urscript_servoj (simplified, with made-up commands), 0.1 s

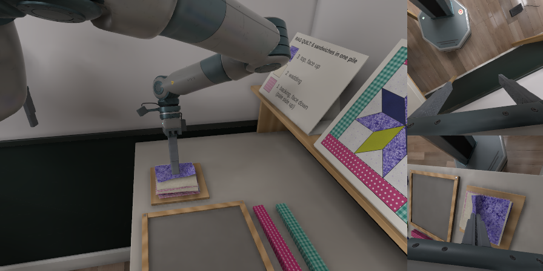R joints 67 38 -107 98 -97 81 -48, 434 -251 69, -38 -15 -91, 85 34 -41, 2. L joints 25 43 -34 128 55 -114 54, 443 277 193, 0 0 -100, 0 100 0, 128. Torso joints 861. Base. Camera -222 -438 598, 85 13 -51, 15 -99 1
right: servoj([1.1721, 0.6621, -1.8637, 1.7189, -1.6982, 1.4088, -0.8423])
right: rq_move(251)
left: servoj([0.4403, 0.7450, -0.5955, 2.2263, 0.9595, -1.9944, 0.9479])
left: rq_move(0)
set_torso([0.861])
set_base([0.000, 0.000, 0.0000])

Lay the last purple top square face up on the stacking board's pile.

right: servoj([1.1709, 0.6659, -1.8651, 1.7276, -1.7106, 1.4021, -0.8361])
right: rq_move(255)
set_base([0.000, 0.000, 0.0005])
